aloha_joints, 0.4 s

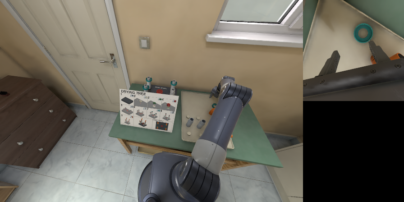R joints 24 72 36 -3 63 22, 677 -288 88, 11 -11 -99, -70 -71 0, 72. Torso joints 508. Base. Head 10 51. Camera 17 165 769, 63 11 -77, 17 -99 0
[0.420, 1.258, 0.633, -0.061, 1.100, 0.384, 0.65, 0.508, 0.000, 0.000, 0.000, 0.169, 0.882]

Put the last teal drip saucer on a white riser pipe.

[0.480, 1.395, 0.496, -0.054, 1.115, 0.403, 0.65, 0.509, 0.000, 0.000, 0.000, 0.168, 0.882]
